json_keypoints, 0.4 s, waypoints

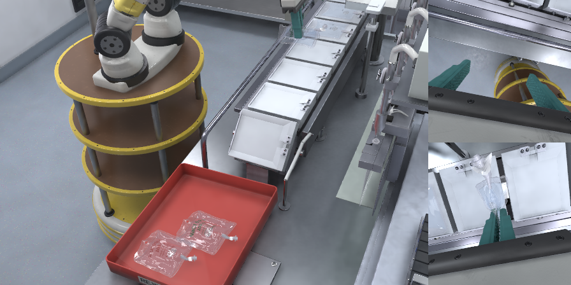R 639 125 266, 18 0 -98, 1 -100 0, 5. L 448 343 308, 0 0 -100, 0 -100 0, 110. Camera 1103 -1305 1071, -38 66 -65, 89 46 -6
{"right": {"points": [616.7, 124.3, 384.1, 638.5, 137.2, 266.1, 638.6, 112.2, 266.1]}, "left": {"points": [447.8, 343.4, 427.8, 447.5, 278.2, 307.9, 447.5, 408.2, 307.7]}}

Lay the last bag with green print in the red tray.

{"right": {"points": [606.6, 23.3, 385.8, 627.9, 35.3, 267.7, 628.1, 11.7, 267.7]}, "left": {"points": [447.7, 343.3, 427.7, 447.6, 278.3, 307.7, 447.6, 408.3, 307.8]}}
